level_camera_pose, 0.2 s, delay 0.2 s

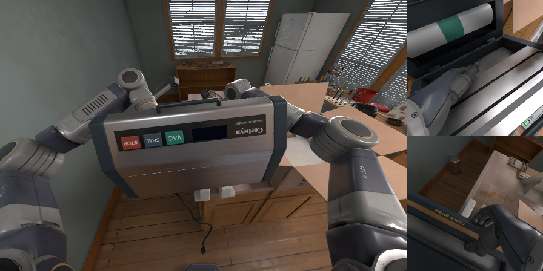R 38 414 483, -24 91 -33, -12 31 94, 53, tips 16 9 124, 23 77 126, 4 78 126, -13 78 122, -27 75 109. L -62 235 213, 45 -11 -89, -26 -96 -2, 0, tips 64 -96 79, 24 -80 105, 5 -84 111, -13 -78 106, -42 -64 90. Base. Head 0 41. Camera 1673, 0 67 75, 100 0 0
R509604371476591467488531594053t500500500i500500500m500500500r500500500l500500500 L484559303545489411474404498000t500500500i500500500m500500500r500500500l500500500 B500500500 E500500

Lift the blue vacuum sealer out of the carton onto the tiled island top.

R509600371477591465489533594038t504558478i497468490m500482494r500492499l500497500 L483557301546490412478402500000r499495503l504512495 B519592427
